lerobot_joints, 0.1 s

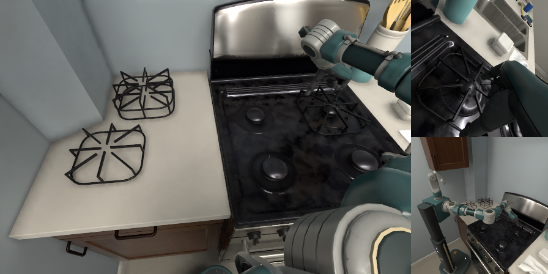R joints 103 88 -110 82 53 -93 105, 381 -675 115, -2 -4 -100, -34 -94 5, 67, tips 15 -9 124, 15 102 125, 6 43 74, -10 41 64, -21 39 59. Torso joints 759. Base. Head -31 52. Camera 115 -46 559, 53 -31 -79, -51 -86 0
{"j1.pos": 103.0, "j2.pos": 88.1, "j3.pos": -109.9, "j4.pos": 82.2, "j5.pos": 52.8, "j6.pos": -93.4, "j7.pos": 105.0, "grip.pos": 69, "thumb_x.pos": 14.8, "thumb_y.pos": -8.8, "thumb_z.pos": 124.0, "index_x.pos": 15.2, "index_y.pos": 102.0, "index_z.pos": 124.8, "middle_x.pos": 6.3, "middle_y.pos": 43.4, "middle_z.pos": 73.7, "ring_x.pos": -10.2, "ring_y.pos": 40.9, "ring_z.pos": 64.2, "little_x.pos": -21.4, "little_y.pos": 38.8, "little_z.pos": 58.8, "t1.pos": 758.7, "forward.pos": 0.0, "left.pos": 0.0, "turn_left.pos": 0.0, "pan.pos": -30.7, "tilt.pos": 52.0}

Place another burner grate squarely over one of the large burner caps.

{"j1.pos": 103.6, "j2.pos": 87.1, "j3.pos": -107.5, "j4.pos": 88.5, "j5.pos": 52.1, "j6.pos": -96.0, "j7.pos": 103.4, "grip.pos": 69, "thumb_x.pos": 14.8, "thumb_y.pos": -8.8, "thumb_z.pos": 124.1, "index_x.pos": 15.2, "index_y.pos": 102.0, "index_z.pos": 124.9, "middle_x.pos": 6.3, "middle_y.pos": 43.5, "middle_z.pos": 73.8, "ring_x.pos": -10.2, "ring_y.pos": 41.0, "ring_z.pos": 65.3, "little_x.pos": -21.3, "little_y.pos": 38.8, "little_z.pos": 59.3, "t1.pos": 758.7, "forward.pos": -0.1, "left.pos": 0.3, "turn_left.pos": 0.0, "pan.pos": -30.7, "tilt.pos": 52.0}
